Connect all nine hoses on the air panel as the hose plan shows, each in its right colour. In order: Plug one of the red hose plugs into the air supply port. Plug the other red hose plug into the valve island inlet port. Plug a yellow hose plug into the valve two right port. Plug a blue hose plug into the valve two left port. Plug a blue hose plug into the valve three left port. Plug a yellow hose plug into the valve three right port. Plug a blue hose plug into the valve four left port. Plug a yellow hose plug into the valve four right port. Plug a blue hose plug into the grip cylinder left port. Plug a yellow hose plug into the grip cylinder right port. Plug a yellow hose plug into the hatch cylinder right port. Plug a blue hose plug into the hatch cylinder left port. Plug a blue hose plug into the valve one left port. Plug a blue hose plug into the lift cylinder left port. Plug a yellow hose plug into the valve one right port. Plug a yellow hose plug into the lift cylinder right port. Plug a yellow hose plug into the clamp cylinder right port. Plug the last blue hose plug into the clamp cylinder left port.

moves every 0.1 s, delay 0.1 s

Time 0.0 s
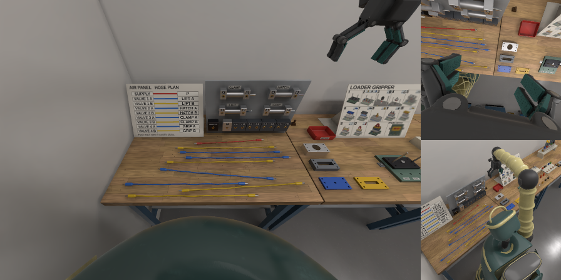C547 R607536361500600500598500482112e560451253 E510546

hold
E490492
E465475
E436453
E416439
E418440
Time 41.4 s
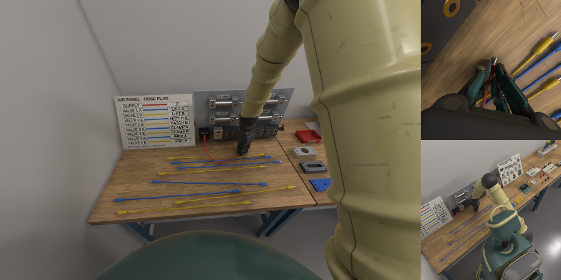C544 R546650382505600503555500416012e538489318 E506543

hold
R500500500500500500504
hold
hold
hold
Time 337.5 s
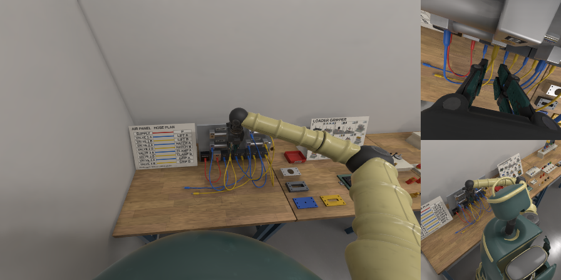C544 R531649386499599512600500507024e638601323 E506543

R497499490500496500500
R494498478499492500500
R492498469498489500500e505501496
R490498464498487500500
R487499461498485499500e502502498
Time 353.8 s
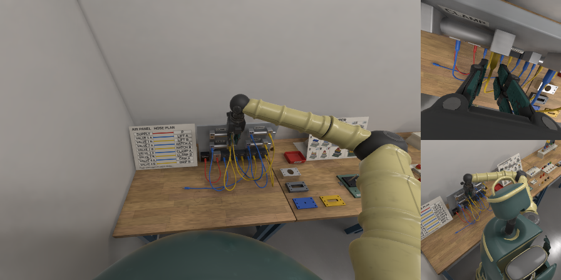C544 R531633390499599511600500507024e637585326 E506543

R500480493
R500479491e501491499
R500485494
hold
hold
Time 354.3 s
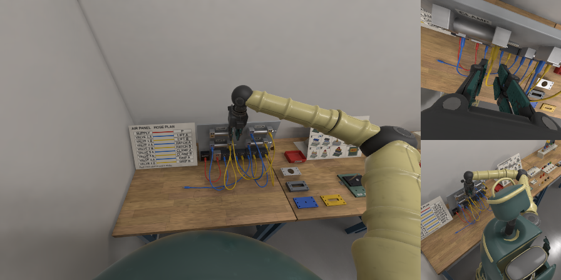C544 R531624386499599512600500507024e638580325 E506543

hold
R494500490499497499500
R489500480499493499500
R484499472498489500500e498501502
R481500467498487500500
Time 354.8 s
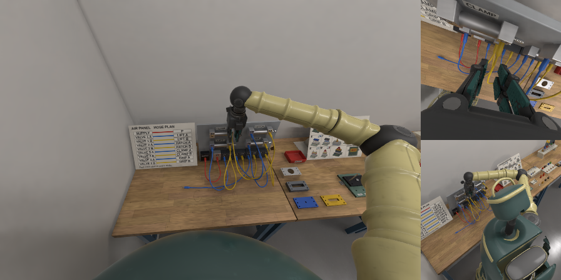C544 R529624382499599511599500512024e638580325 E506543

R478501466498485499500e493502506
R475500468497483499500
R473502474497483500500e485503511
R472503481498483500500
R471507485499483500500e479506515
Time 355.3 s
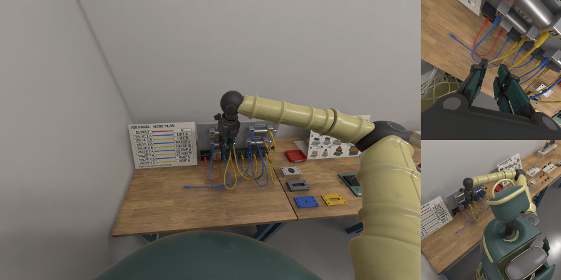C544 R517621366497600506592500540024e633578329 E506543

R468509487500483500500
R465514487500483500500e474509516
R464516488500483500500
R464519489500483500500e471511516
R465522490500484500500
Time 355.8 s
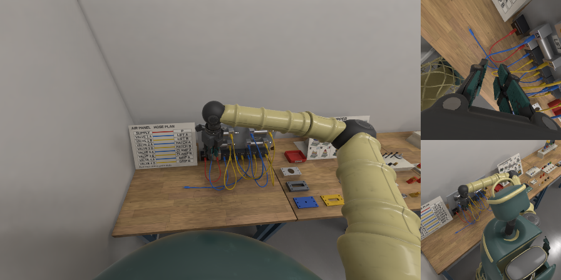C544 R499630358496600505574500567024e620583338 E506543

R466523492500484501500e471515513
R467525493500483501500
R471526494500483501500e475516509
R476528496500483500500
R481529498500483500500e483517505
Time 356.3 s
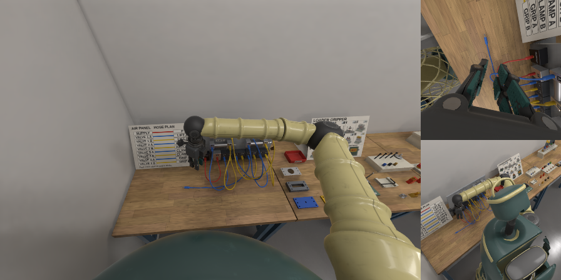C544 R481643354495600503549500587024e604591345 E506543

R484529499500484501500
R487532499501486501500e489518501
R490535500501487500500
R491541501500488500500e492521499
R492545501500489500500e492525498
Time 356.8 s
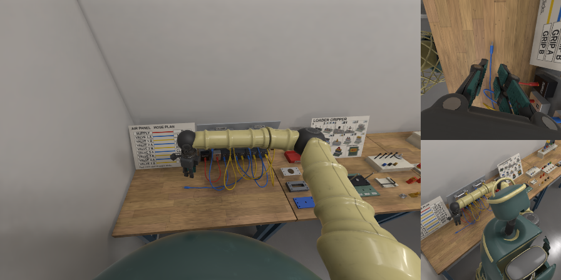C544 R473661354495600501522500598024e596600347 E506543

R494543500501490501500
R497538500501491501500e497519497
R499530500500493500500
R500521500500495500500
R500510500
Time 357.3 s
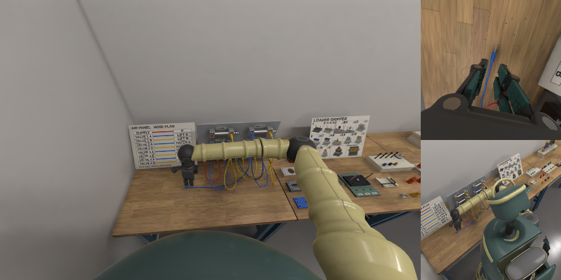C544 R470682354494600500504500600024e592610346 E506543

hold
hold
R501503501
R502507502
R503511502
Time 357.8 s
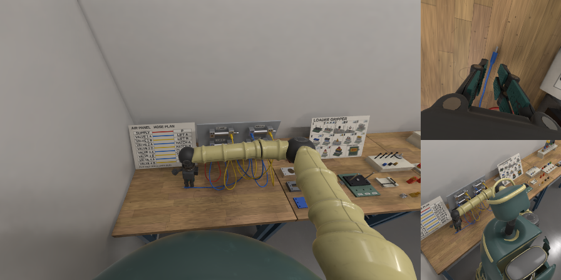C544 R470685354494600500502500600024e593611346 E506543

R504513502500499500500
R503515502
R501515501e500508496
R499511500
R500506500
